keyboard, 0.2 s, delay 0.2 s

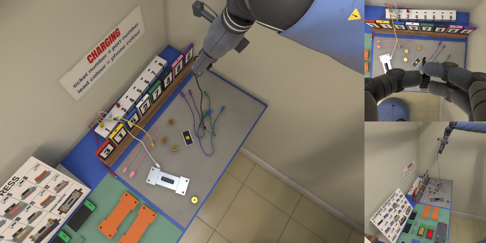R 63 522 368, -23 96 17, 59 0 81, 4, tips 0 -16 159, 15 6 161, -15 15 160. Base. Camera 1880, 1 94 35, 100 -1 0

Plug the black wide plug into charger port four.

> d32 f2 w32 i2 j3 x4
